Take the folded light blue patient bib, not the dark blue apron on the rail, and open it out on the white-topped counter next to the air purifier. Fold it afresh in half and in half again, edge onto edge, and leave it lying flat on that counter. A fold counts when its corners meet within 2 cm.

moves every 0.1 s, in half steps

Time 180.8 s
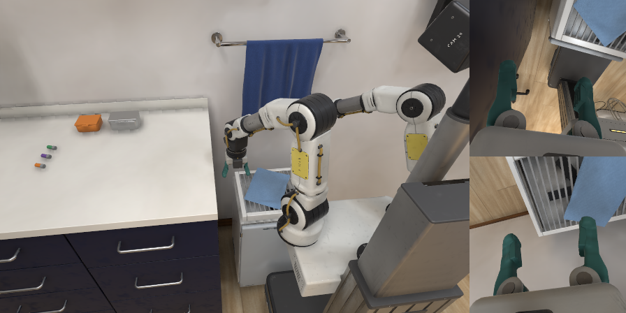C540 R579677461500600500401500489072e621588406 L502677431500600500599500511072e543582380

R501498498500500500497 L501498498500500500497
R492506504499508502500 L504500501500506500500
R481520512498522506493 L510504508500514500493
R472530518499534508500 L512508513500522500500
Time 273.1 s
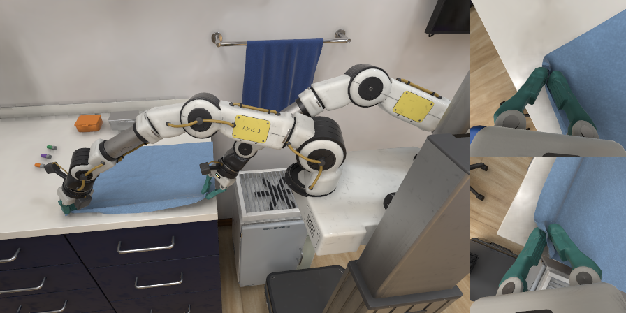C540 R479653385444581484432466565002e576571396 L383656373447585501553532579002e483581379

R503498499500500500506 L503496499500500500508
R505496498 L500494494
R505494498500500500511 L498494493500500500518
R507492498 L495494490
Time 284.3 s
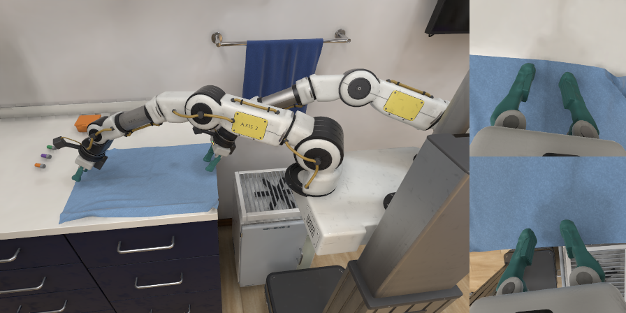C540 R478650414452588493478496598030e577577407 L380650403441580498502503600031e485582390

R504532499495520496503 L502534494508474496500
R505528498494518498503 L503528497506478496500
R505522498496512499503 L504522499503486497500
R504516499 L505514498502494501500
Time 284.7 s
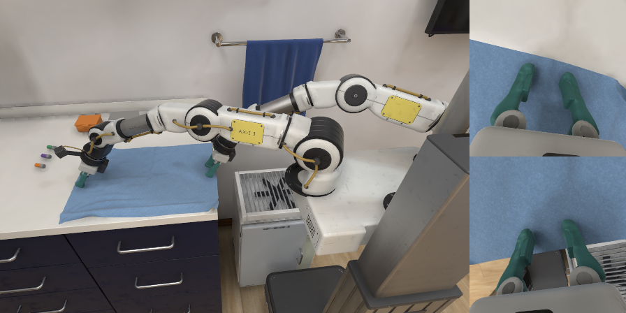C540 R479656414454588495489500599033e576580405 L380656403443582494488500599031e484591391

R503506499 L505508498
hold
R503502499500500500497
hold
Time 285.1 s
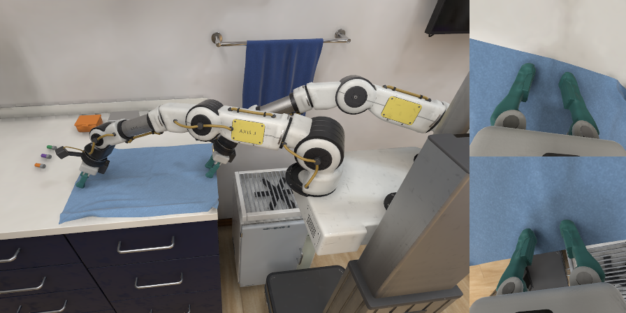C540 R479656414453588495489500599030e575581405 L380656403442581494488500599031e484592391

hold
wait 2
R503502499502500501490 L503504497501500498490
hold
hold
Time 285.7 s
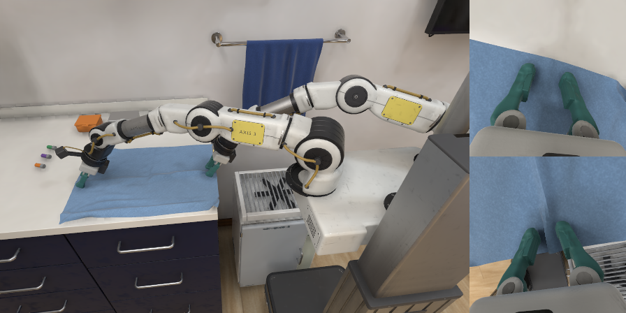C540 R479656414453588495489500599020e576581405 L380656403443582493488500599031e484592391

hold
hold
hold
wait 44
R504502499501500498490 L503504499500500500490
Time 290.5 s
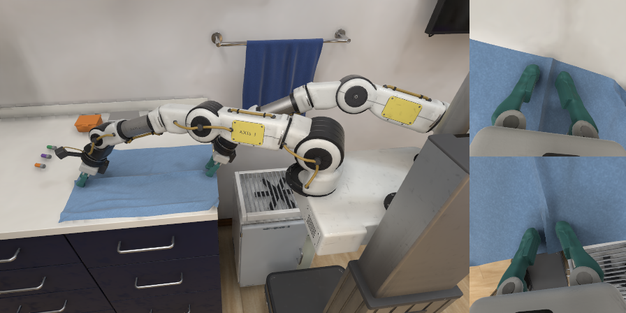C540 R479656414453588495489500599020e576581405 L380656402443582493488500599021e484592391

hold
hold
R503502499500498500500 L503504499
hold
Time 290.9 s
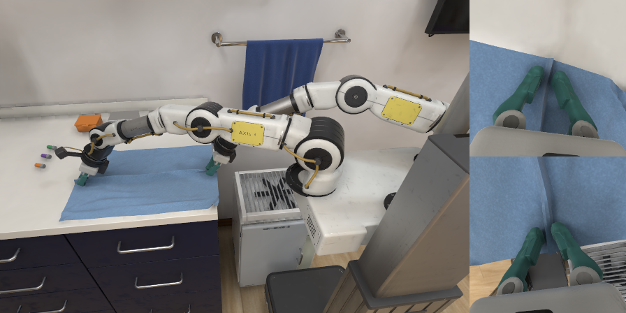C540 R479657414454588495489500599010e576581405 L379656402443582493488500599011e484593391

hold
hold
hold
hold
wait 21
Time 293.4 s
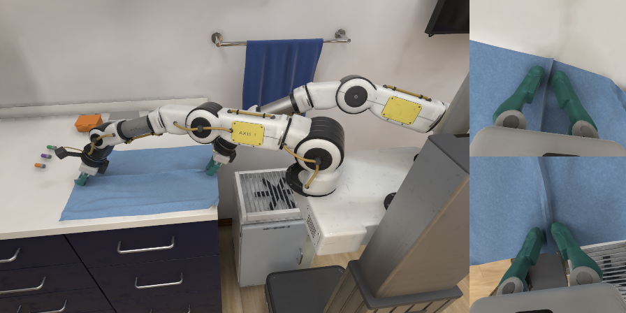C540 R479657414453588495488500599010e576581405 L379656402443582493488500599011e484593391

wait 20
R502502501500500500495 L503502499500502500495
R503502499500500500495 L503504499500502500495
R504502499500500500495 L503504499500500500495
hold
hold
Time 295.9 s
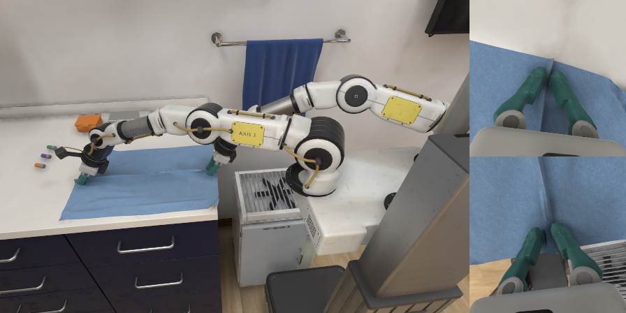C540 R479657414453588495489500599010e576581405 L379657403443582493488500599002e484594391

L503502497
hold
hold
hold
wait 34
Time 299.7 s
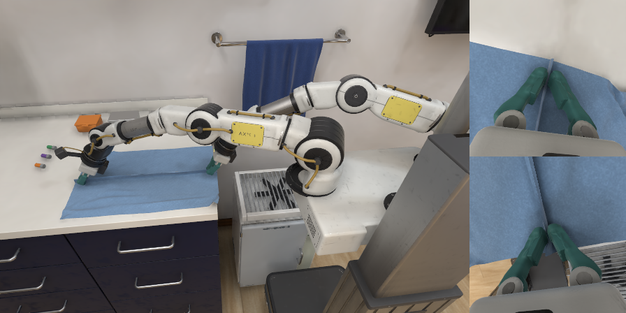C540 R479657414453588495489500599002e576581405 L379657402443582493488500599002e484594391

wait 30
R499472502 L504472501
R498442506502500501500 L502442505500502500500
R496420516505502504500e511466504 L501420515502508507500
R499418525511502506500 L502418524502516513500
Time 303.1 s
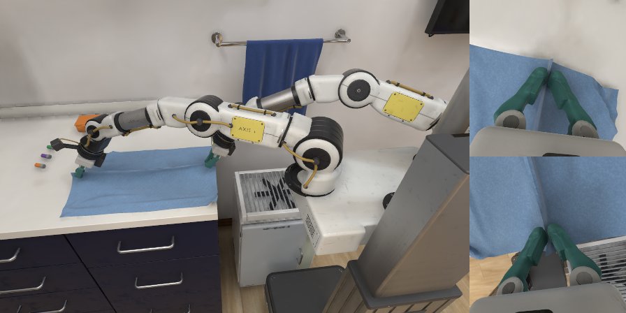C540 R478648415453588496489498599002e577576405 L378648404441581495490499600002e485587391

R499418538516502510500 L502418537501522520500
R497420544519502511500 L497420544502526524500
R494420547519502511500 L496420547501528526500
R494420547519502511500 L496420547501530526500
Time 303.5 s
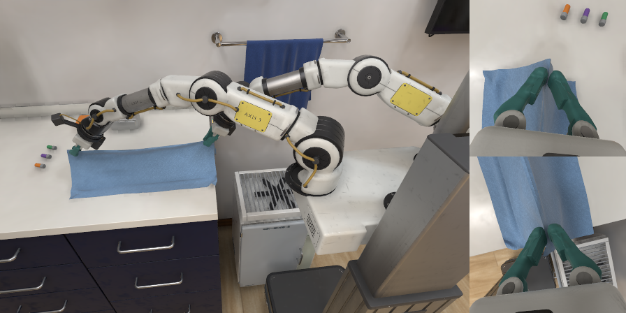C540 R477632424447584507491486599002e580568405 L378632413430571507508498600002e488573393

R496420547521504514500 L498420548503530527500
R497424544519504513500 L498424542502528524500
R501454515509500505500 L501454515498518512500
R504492484497498497500 L504490484492508497500
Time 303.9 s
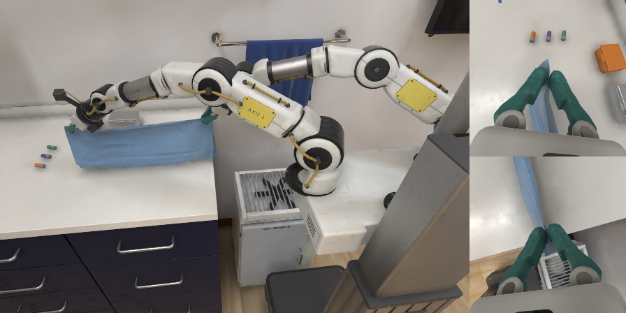C540 R476618432441579517494475597002e583563405 L377618421422560520526501597002e490566390

R507532451486496493500 L506530453490496486500
R508556431479494493500 L508554431488486479500
R511568423478492496500 L511568423490480480500
R511570421476492502500 L513570424494478481500
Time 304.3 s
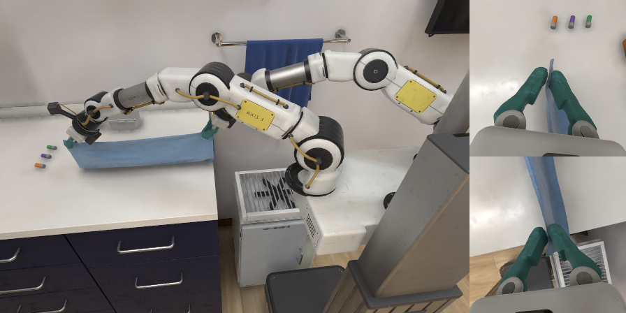C540 R477628420444583505489487599002e582564404 L378628409429570510519505598002e489569388

R513572424477492505500 L513570424498476482500
R512572426478492503500 L513570424497476484500
R512570426478494501500 L512568426500476487500
R510564429481494500500 L512566432504476489500
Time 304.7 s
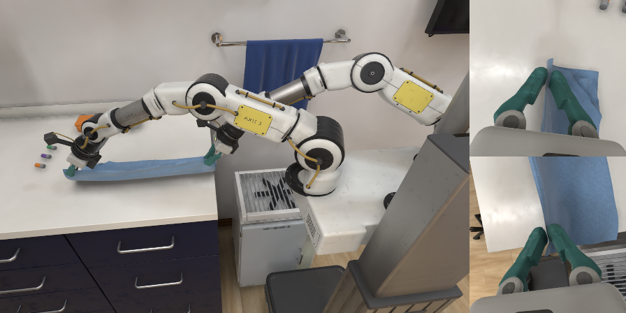C540 R479642405443581489485502599002e581568406 L379642394437577498504505600002e486574386

R511558434484494496500 L510560436505478491500
R510552442486494497500 L511554440506482494500
R509540452 L509540452506486496500
R508528467 L508526467505490498500
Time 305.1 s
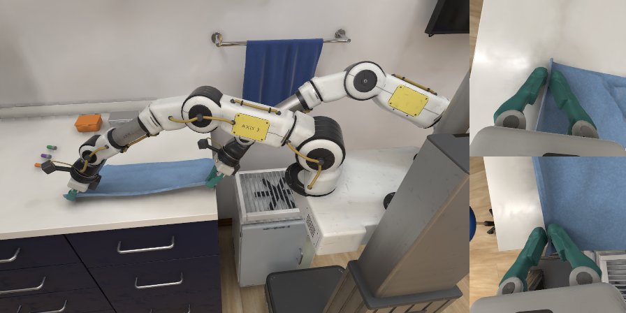C540 R480653394445581480481511598002e578573406 L381654383441581494491501600002e484580383

R505514481498500499500 L505512481
hold
hold
hold
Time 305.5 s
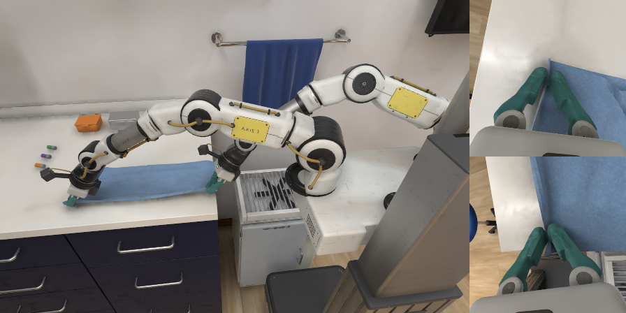C540 R481656391445581479481512598002e578574405 L381656380442581493488500599002e483581382

hold
hold
R502498501 L504496501
hold
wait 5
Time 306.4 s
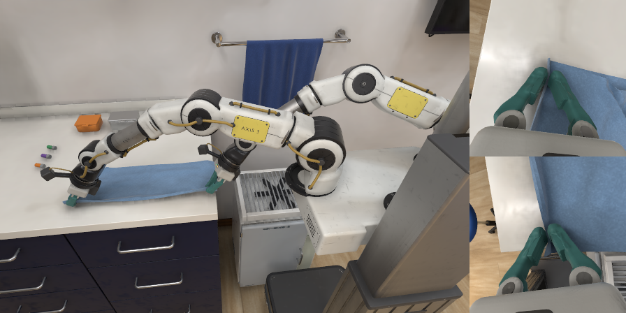C540 R480655392445581479481512598002e578574405 L381656381442581493488500599002e483581382

R504464495496500511500 L503466491502500501500
R503430491493500521500 L504432482503500499500
R505412487491500526500 L507412475503502499500
R505412481491500524500 L509412474503502499500
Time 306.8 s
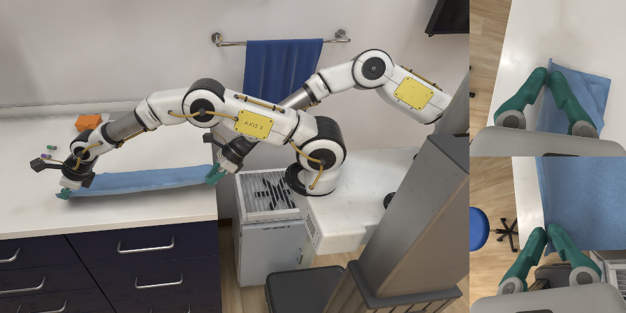C540 R481643390435572476480514597002e582567409 L382643377442581495489498599002e485573379

R505414474493500521500 L508414467503500499500
R506414466494500517500 L507414462503500499500
R507412462495498515500 L509412457503500499500
R508410460495498515500 L511410457503502499500
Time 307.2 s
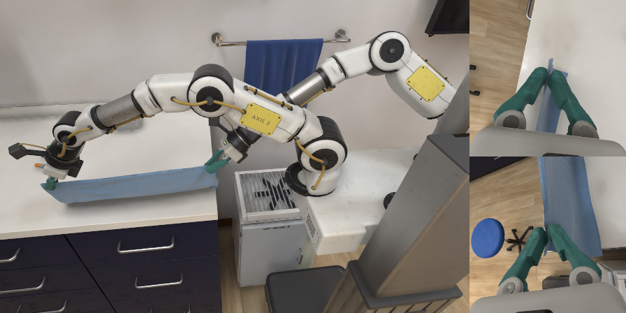C540 R482625383427563473478515596002e589558410 L383626369443582496489497599002e489564374

R510414461495500513500 L511412457
R508418465495500513500 L510418459502500501500
R506448477 L508446473
R503478492
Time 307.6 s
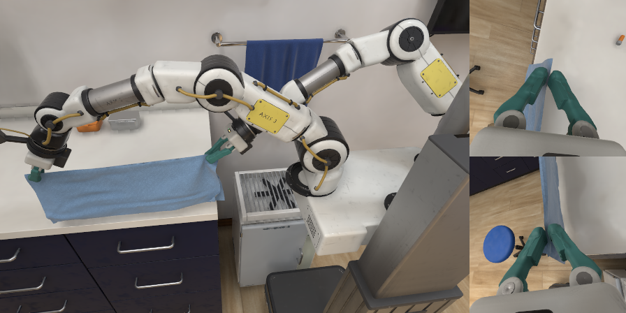C540 R483612377422557472477516596002e594550407 L385613363442582498490496599002e492558370

hold
hold
L502498501
hold
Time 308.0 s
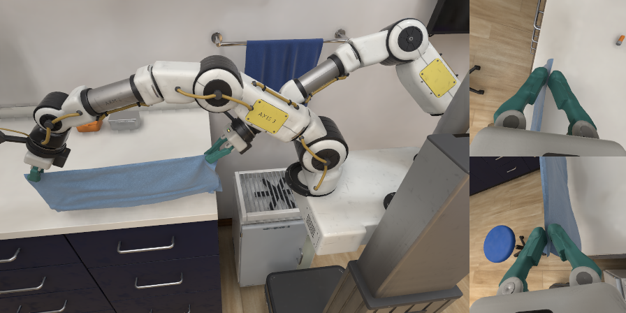C540 R483612378423557472477516596002e594550407 L384613363442582497490496599002e492558370

hold
R503498499
hold
hold
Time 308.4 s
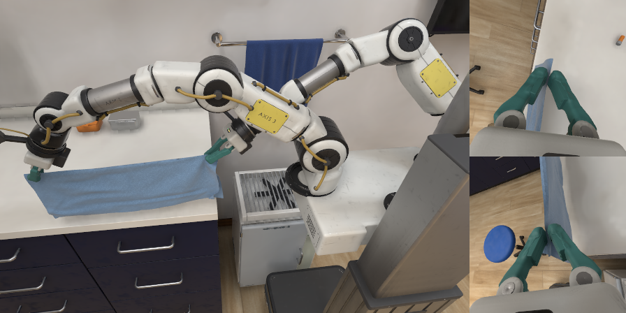C540 R483612377423557472477516596002e594550407 L384613363442582497490496599002e492558370

hold
hold
hold
hold
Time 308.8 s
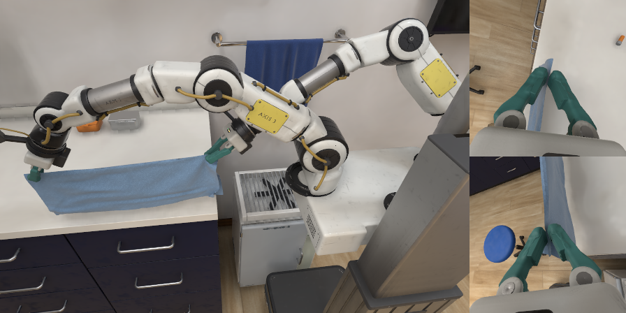C540 R483612377423557472477516596002e594550407 L384613363442582497490496599002e492558370

hold
hold
hold
hold
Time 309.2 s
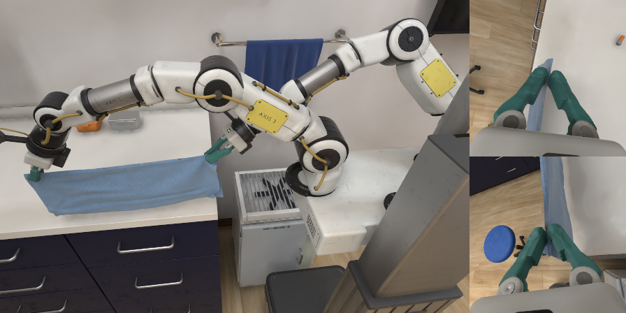C540 R483612377423557472477516596002e594550407 L384613363442582497490496599002e492558370

hold
hold
hold
hold
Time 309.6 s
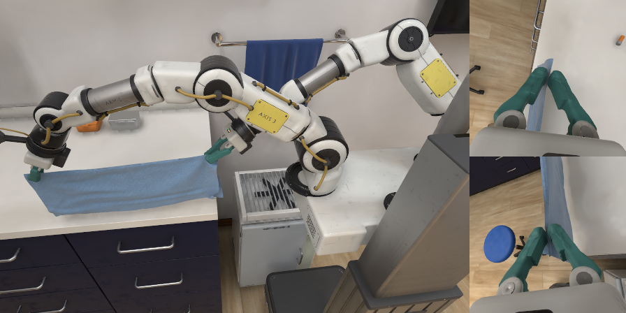C540 R483612377423557472477516596002e594550407 L384613363442582497490496599002e492558370

hold
hold
hold
hold
hold
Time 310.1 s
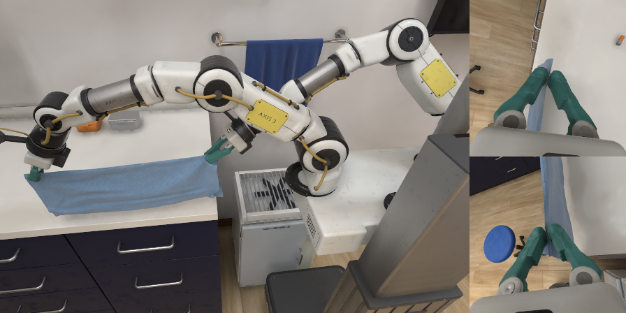C540 R483612377423557472477516596002e594550407 L384613363442582497490496599002e492558370

hold
hold
hold
hold
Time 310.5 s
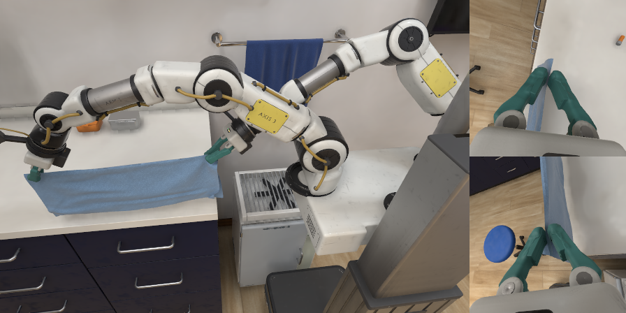C540 R483612377423557472477516596002e594550407 L384613363442582497490496599002e492558370

hold
hold
hold
hold
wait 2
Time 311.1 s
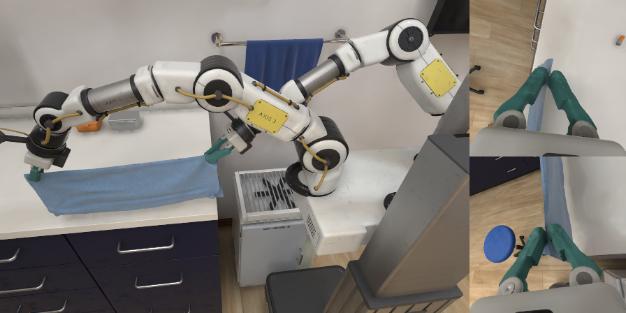C540 R483612377423557472477516596002e594550407 L384613363442582497490496599002e492558370

hold
hold
hold
R500526523503502497500 L500524523502502501500
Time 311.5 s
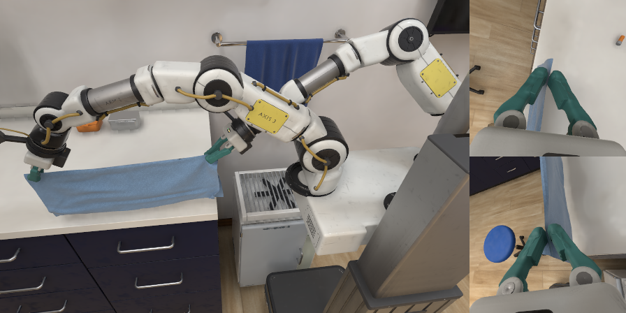C540 R483612378423557472477516596002e594550407 L384613363442582497490496599002e492558370

R496554547507502492500 L496552547504502499500
R493570566511504487500 L493570566
R493570568512504483500 L493568568504500501500
R494570570515504482500 L493566568505502504500
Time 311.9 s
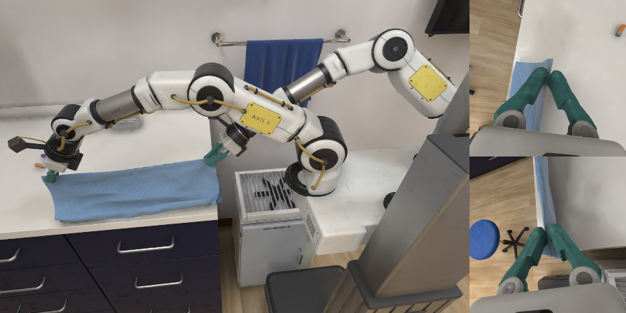C540 R481626390428566478480511597002e589556408 L382627376442582500490493599002e489563375

R496572571516504480500 L495566568505502504500
R494572570516504478500 L494568570506502502500
R495570568514504478500 L492566569505502504500
R495568568515504476500 L493566568505502504500
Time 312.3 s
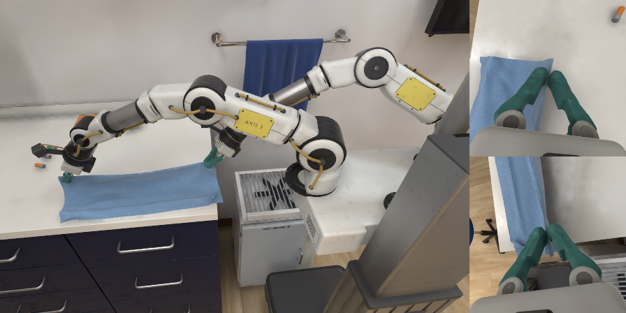C540 R479641405439578487483504599002e583565407 L380641390441581504492489599002e486572381

R495564566515504476500 L494562564504502506500
R495558560512504479500 L495556560506502506500
R498550552510504484500 L496546552
R498538542505502491500 L498534542502500505500
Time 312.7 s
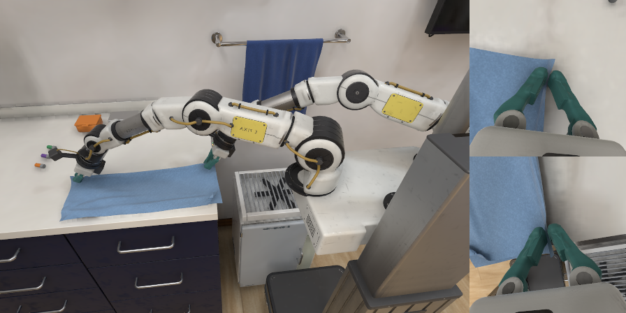C540 R477653416450586494486499599002e576578405 L378653402439579507493486599002e484583386

R499526532 L500524530
R500514517 L501512515
R502502505502500501500 L503502503501500503500
hold
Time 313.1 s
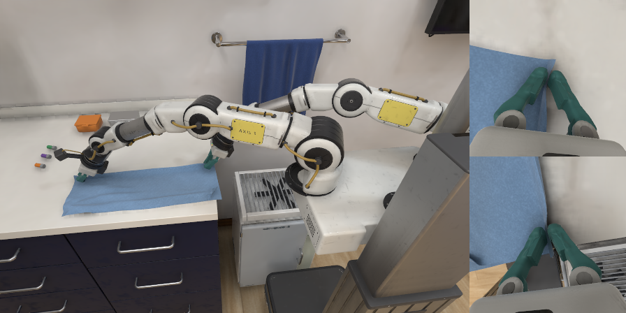C540 R477656420451587494485498599002e575584406 L378656405437578507493486599002e484588388

hold
hold
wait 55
R504496501500500500507 L504496501500500500506
R502496505500500500512 L502494505499500502512
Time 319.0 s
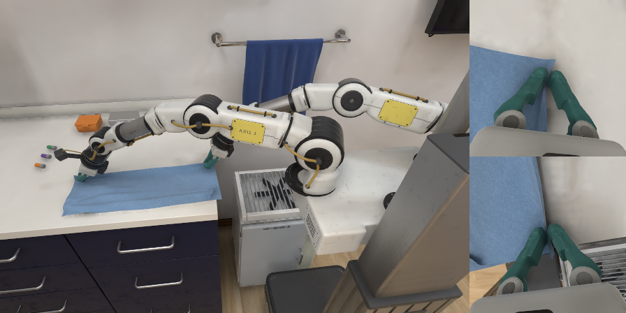C540 R477656420450587494485498599002e575584406 L378655405437577507493486599002e484587389

R502494507 L502492507501500503500
R501494509 L503492510501500503500
R500494523 L500494523502500507500
R498492535 L500490536501502509500
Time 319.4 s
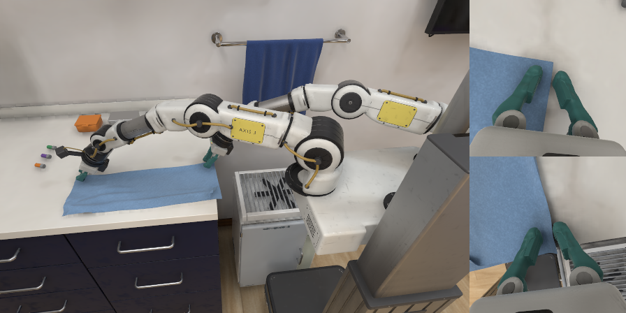C540 R476655423451587494485498599014e575586407 L377654408435576507494485599014e484588390

R501470520 L503468522500502506500
R503448492 L511446493499506504505
R505452468501494503500 L523450470495518502500
R507478458499490502496 L536472460491530501510
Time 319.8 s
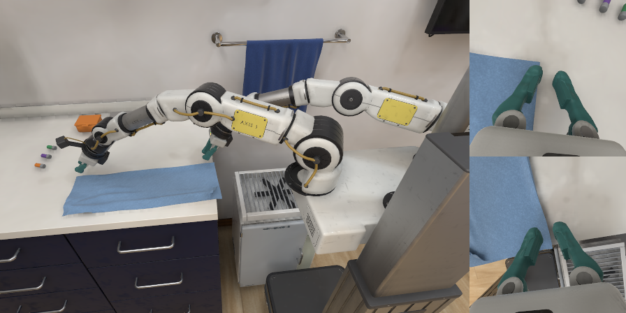C540 R476648424450586494484498599014e576583407 L379647409433574510500486599014e486579390

R505496457499488502500 L539490461487536500500
R504500459497486503495 L541494464487540502515
R504500459497486503500 L543494464487540502500
R505500457499486504500 L543494462489540502505
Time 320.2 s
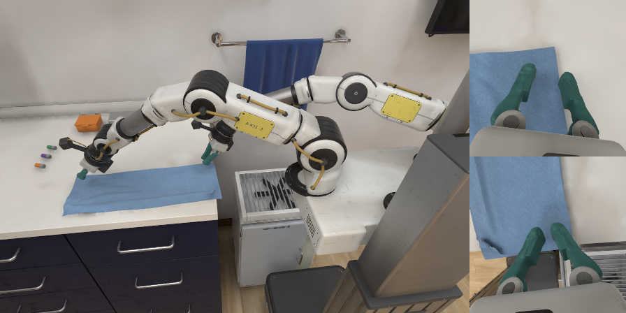C540 R476648415450585488475499597008e576579406 L387646402436574520525496597029e487568376

R505500457499488502500 L543494462489540502500
R505500457499488502500 L542494460489540502504
R505500457499488502500 L542494460489540502500
R504500459499486504500 L541496462489540502505
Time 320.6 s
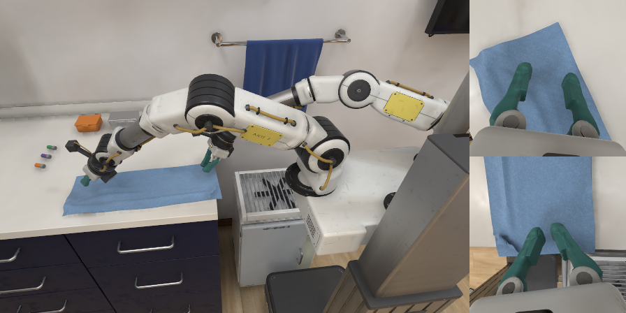C540 R476648407449585483467499594008e577577405 L395645394442575530551504586038e490564360

R504500459497486503503 L543494462489540502500
R504502459497488503492 L543494462489540502505
R504502459497488501500 L544496461487540502500
R503500461499488502500 L541498464489536500500e519516441
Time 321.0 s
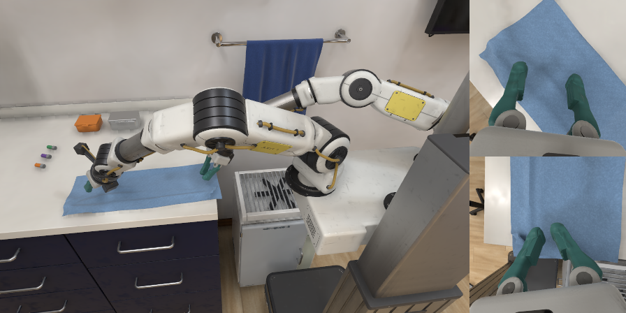C540 R477649399450583478459499591011e576577404 L403644387450577538572513569048e494564347

R503500474499492502500 L526498475494524500500
L513498488
hold
hold
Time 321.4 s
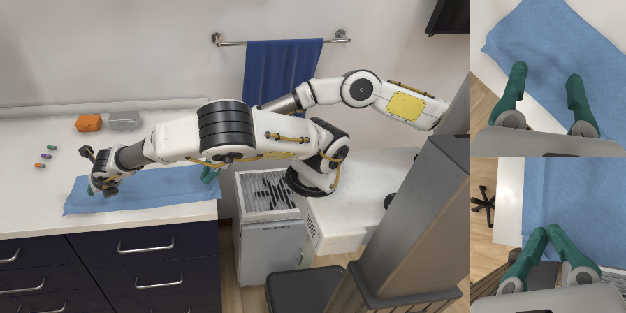C540 R477649395450583476455499590000e576577404 L406644384454579541578515560048e496565341

hold
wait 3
L502498501
L501500503
hold
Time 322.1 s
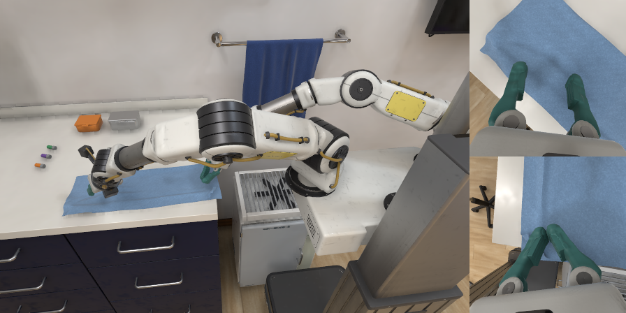C540 R477649395450583476455499590000e576577404 L406644384454579541578514560048e496565341

hold
hold
R512518496499488502500 L493494489502496507497
R522536493499478504500 L487490478504494512493
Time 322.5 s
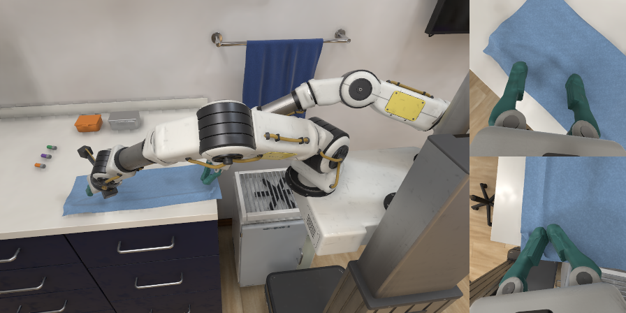C540 R478652395451583473451499587000e576577405 L405644383451577541577516562048e496565341

R519540494497482503500 L483488471507492517500
R510528495497492501515 L482490468508490520490
R507514492 L479490469508488520500
R511502487500500500530 L481494470508490518496
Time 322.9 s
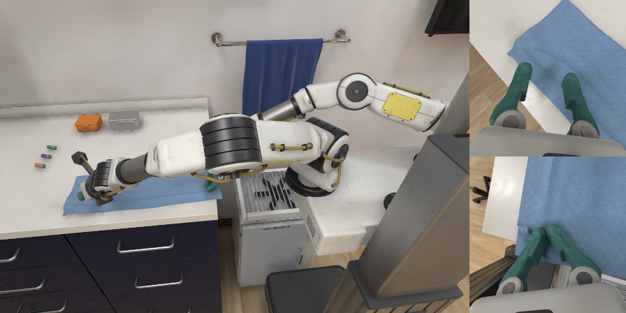C540 R480657393452582469446500584000e577581407 L401642377439568541570522568034e498568336

R514496486 L481494470508490518500
R514498486 L483498471507490517500
R508500490 L490498481504494512500
Le497504501
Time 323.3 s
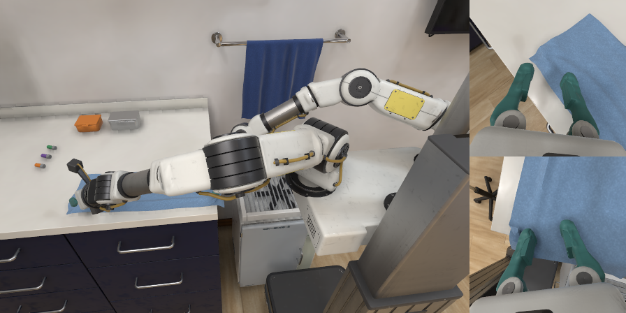C540 R481656391452582469446500584030e577578407 L398642372431560540564526572034e500573330

R503500499
Le493490514
L502498501e493490514
Le492490516
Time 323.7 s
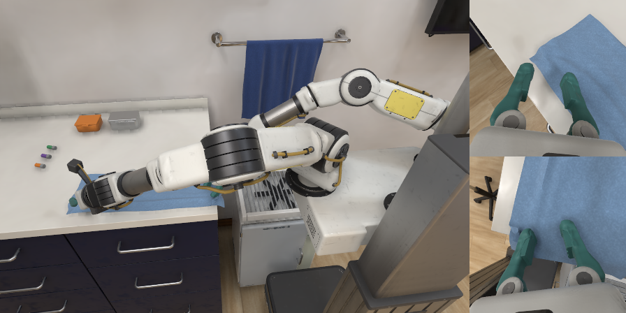C540 R481656391452582469446500584030e577578407 L398642372431560540564526572034e499571332

Le494490517
Le493488519
Le493486521
Le492486523
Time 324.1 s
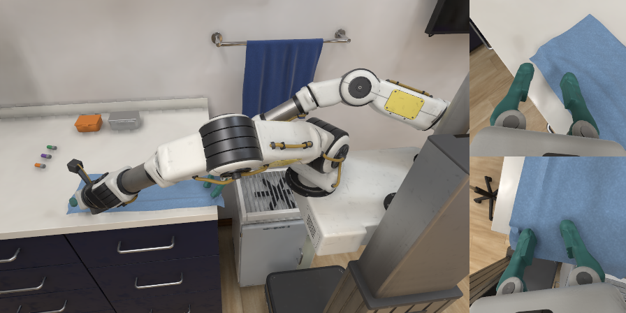C540 R481656391452582469446500584030e577578407 L398642372431560540564526572034e498569335

Le491486526
Le489484530
L502498501e488480538
Le485478548
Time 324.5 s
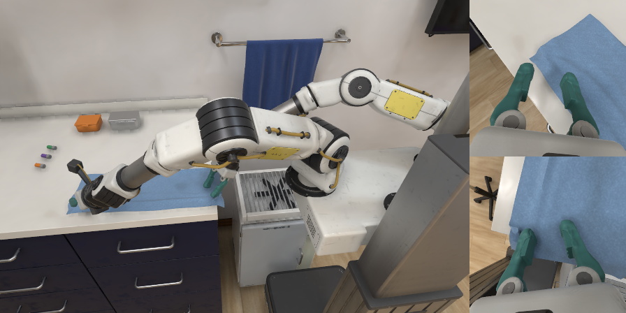C540 R481656391452582469446500584030e577578407 L398642372431560540565526572034e497565341

Le486478557
Le483480564
Le484484569
Le485490571
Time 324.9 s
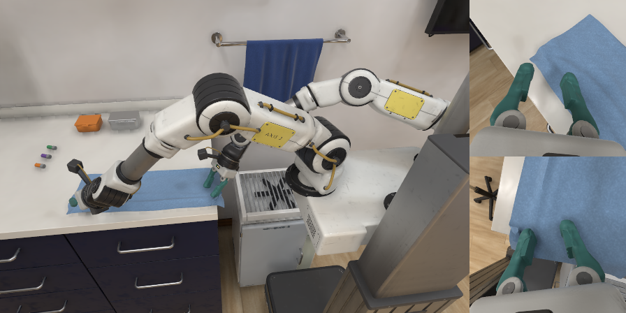C540 R481656391452582469446500584030e577578407 L398642372431560540564526572034e494560353

R506500496500500500515 L498500495502496505496e487502555
R508500490 L490502481505492510500
R512500485500500500530 L483504471505490515493
R512502483 L482506468507490517500
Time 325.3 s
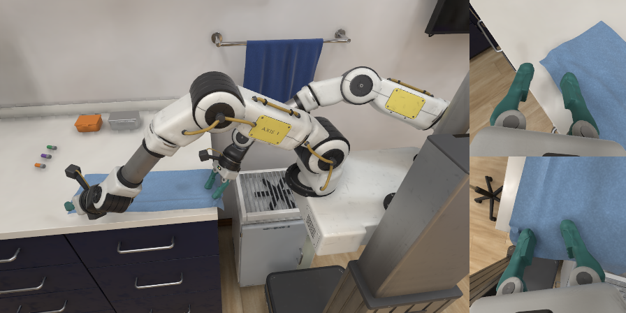C540 R483656389452582469446500584038e578577407 L395643368425554539559528576033e492562358

R510500484500500500531 L483508471507490517500
R507498492 L484510473507490517497
R506480500 L485510476507492517495
R508456507 L488508479505492515500
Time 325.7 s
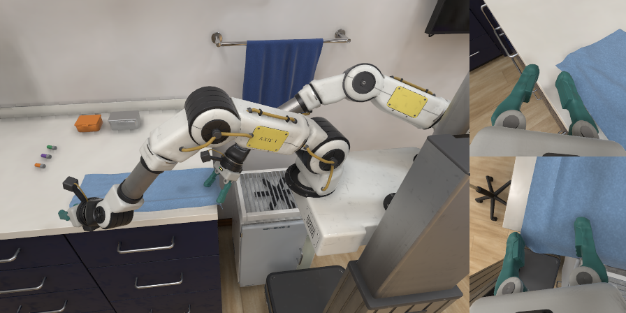C540 R484654388452582469446500584062e578574407 L391646363417543536551530580022e490567355

R515438516 L492508482505494510500
R523432530e527458518 L495506485503494510500
R521446529e525468520 L498502489502496507500
R512470519
